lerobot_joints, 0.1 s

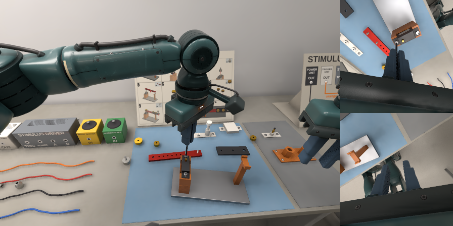R joints 115 84 -88 135 -69 107 75, 278 -318 1040, -1 0 -100, -36 -93 1, 26. L joints 101 2 -85 89 101 -95 -52, 381 -80 1015, 0 0 -100, -63 78 0, 3. Torso joints 359. Base. Head -6 37. Camera 116 -9 1301, 79 -8 -60, -10 -100 0
{"right_j1.pos": 114.9, "right_j2.pos": 84.5, "right_j3.pos": -88.3, "right_j4.pos": 135.0, "right_j5.pos": -68.8, "right_j6.pos": 107.0, "right_j7.pos": 75.0, "right_grip.pos": 24, "left_j1.pos": 100.8, "left_j2.pos": 1.7, "left_j3.pos": -85.3, "left_j4.pos": 89.4, "left_j5.pos": 100.9, "left_j6.pos": -95.1, "left_j7.pos": -52.5, "left_grip.pos": 3, "t1.pos": 359.0, "forward.pos": 0.0, "left.pos": 0.0, "turn_left.pos": 0.0, "pan.pos": -5.7, "tilt.pos": 37.2}

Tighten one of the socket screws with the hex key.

{"right_j1.pos": 114.8, "right_j2.pos": 84.5, "right_j3.pos": -88.4, "right_j4.pos": 135.1, "right_j5.pos": -68.9, "right_j6.pos": 106.9, "right_j7.pos": 75.0, "right_grip.pos": 24, "left_j1.pos": 102.1, "left_j2.pos": 1.8, "left_j3.pos": -86.8, "left_j4.pos": 89.5, "left_j5.pos": 102.3, "left_j6.pos": -93.7, "left_j7.pos": -27.3, "left_grip.pos": 0, "t1.pos": 359.8, "forward.pos": 0.0, "left.pos": 0.0, "turn_left.pos": 0.0, "pan.pos": -5.8, "tilt.pos": 37.2}
